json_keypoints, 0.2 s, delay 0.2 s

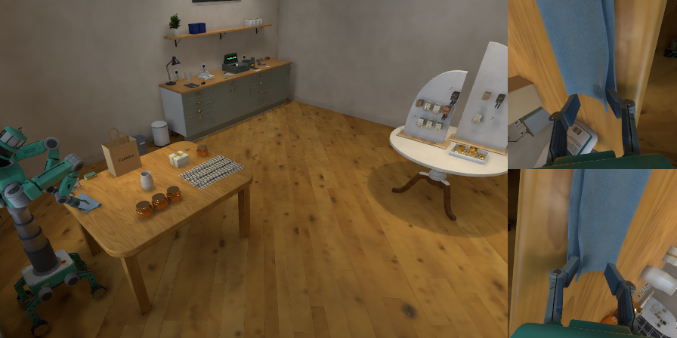R 385 -59 801, 60 9 -79, 78 12 61, 43. L 356 143 800, 61 9 -79, -78 -13 -62, 43. Base. Camera -96 -2318 2291, 62 59 -52, 68 -73 -1
{"right": {"points": [313.0, -69.7, 895.6, 360.7, -62.8, 781.3, 410.1, -54.9, 819.8]}, "left": {"points": [282.6, 132.3, 894.5, 331.1, 139.3, 780.4, 380.3, 147.3, 819.4]}, "base": [0.0, 0.0, 0.000]}

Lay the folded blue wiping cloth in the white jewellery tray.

{"right": {"points": [303.9, -72.2, 906.8, 336.7, -67.1, 787.2, 390.7, -58.7, 819.1]}, "left": {"points": [275.8, 130.5, 904.5, 309.5, 135.6, 785.2, 363.2, 144.2, 817.5]}, "base": [-0.1, -0.1, 0.000]}
